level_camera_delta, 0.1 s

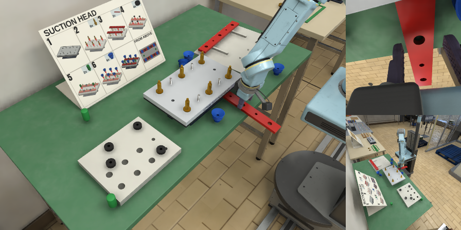R 243 736 733, -8 99 7, 69 0 72, 50. Base. Camera 769, 0 73 68, 100 0 0

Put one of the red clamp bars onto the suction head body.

R500504501500500500500
